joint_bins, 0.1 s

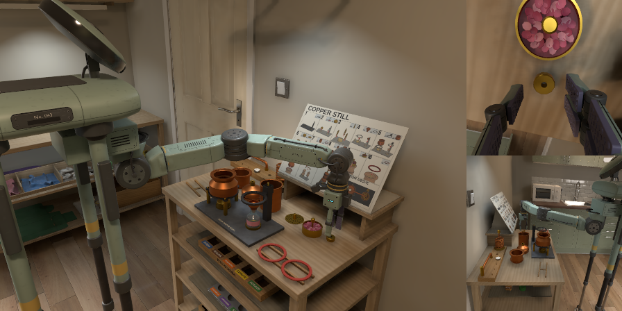R joints 13 96 95 55 -98 -90 6, 734 -435 54, 0 0 -100, 96 27 0, 49. Torso joints 620. Base. Camera -121 -1011 715, 56 74 -38, 80 -61 0

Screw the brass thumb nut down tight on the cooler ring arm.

128 126 128 128 129 129 128 104 128 128 128 128
